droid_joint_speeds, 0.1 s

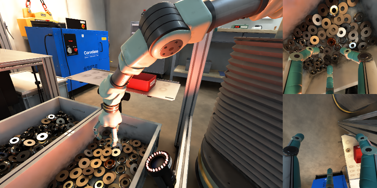R joints 109 11 -93 72 -112 118 111, 545 -29 832, 0 0 -100, 0 100 0, 142, tips 0 -82 147, 71 41 147, -71 41 147. L joints 29 71 -74 60 -101 46 -75, 309 660 354, 5 9 -99, 63 -78 -4, 63, tips 0 40 147, 34 -20 147, -34 -20 147. Torso joints 90. Camera -166 730 784, 83 -38 -41, -39 -92 5

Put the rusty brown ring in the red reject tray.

[-0.01, 0.02, -0.01, 0.06, 0.02, -0.05, 0.06, 0.00, 0.000, 0.000, 0.000, 0.000, 0.000, 0.000, 0.000, 0.000, 0.000, -0.01, -0.03, 0.01, -0.04, 0.01, -0.01, -0.01, 0.56, 0.000, 0.000, 0.000, 0.000, 0.000, 0.000, 0.000, 0.000, 0.000, -0.096]
